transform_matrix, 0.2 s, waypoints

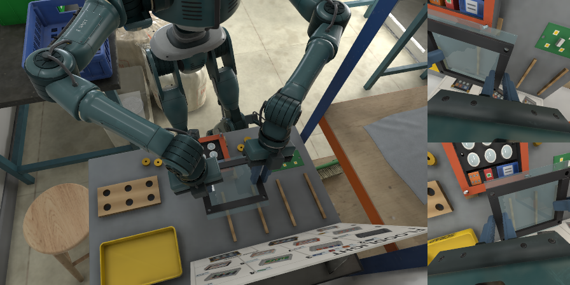R 547 -226 103, 3 18 -98, 21 96 18, 18. L 582 -85 104, 25 -23 -94, 22 96 -18, 18. Base. Camera 759 -321 738, -44 24 -86, 44 90 3
right matrix: -0.978 0.208 0.031 0.547 0.211 0.962 0.176 -0.226 0.007 0.179 -0.984 0.103; gripper: 0.018
left matrix: -0.944 0.219 0.246 0.582 0.162 0.959 -0.232 -0.085 -0.286 -0.180 -0.941 0.104; gripper: 0.018
base: 0.000 0.000 0.000

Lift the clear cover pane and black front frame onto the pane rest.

right matrix: -0.977 0.208 0.039 0.580 0.211 0.960 0.182 -0.221 0.000 0.186 -0.983 0.093; gripper: 0.013
left matrix: -0.943 0.215 0.252 0.616 0.156 0.960 -0.232 -0.077 -0.292 -0.180 -0.939 0.094; gripper: 0.014
